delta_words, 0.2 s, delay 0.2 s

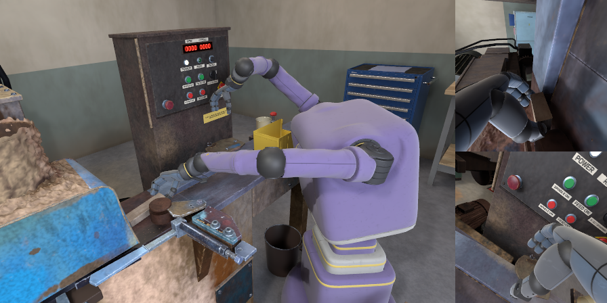R -41 338 1145, -9 99 -10, -72 1 69, 66, tips 17 -1 106, 26 81 107, 7 81 107. L -273 569 865, -52 65 -55, 79 12 -60, 41, tips 17 -12 105, 26 -69 106, 7 -69 106. Camera 1496, -2 42 91, 100 5 0

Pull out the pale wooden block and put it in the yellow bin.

R right 0 tipaway 0 open 1 L right 10 away 10 tipaway 0 close 17t505460486i500527491m500515497
